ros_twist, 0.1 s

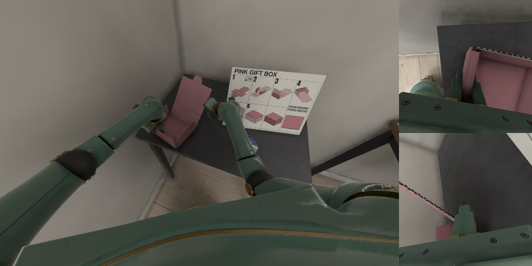R 608 -142 946, 75 29 -60, -33 -61 -72, 0. L 550 135 897, 22 19 -96, 66 -75 0, 13. Base. Camera 106 -13 1462, 56 -11 -82, -19 -98 0

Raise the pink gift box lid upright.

right_twist: {linear: {x: -0.041, y: 0.038, z: 0.047}, angular: {x: 0.11, y: -0.09, z: 0.04}}
right_gripper: {position: 0.004}
left_twist: {linear: {x: 0.000, y: 0.000, z: 0.000}, angular: {x: 0.00, y: 0.00, z: 0.00}}
left_gripper: {position: 0.009}
cmd_vel: {linear: {x: 0.000, y: 0.000}, angular: {z: 0.00}}
